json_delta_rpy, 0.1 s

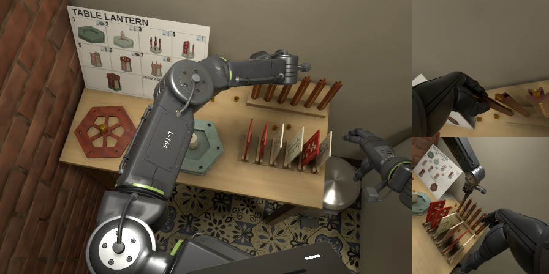R 464 -113 309, 3 18 -98, 84 53 12, 81, tips 13 -10 103, 18 89 104, 3 90 105, -11 90 102, -24 88 86. L 661 174 180, 0 0 -100, -69 -73 0, 10, tips 13 -27 105, 20 -48 106, 5 -51 106, -8 -34 54, -18 -33 49. Base. Camera 117 97 1063, 31 15 -94, 42 -91 0

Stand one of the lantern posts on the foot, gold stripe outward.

{"left": {"position": {"x": 0.1, "y": 0.0, "z": 5.0}, "grip": 0.00}}
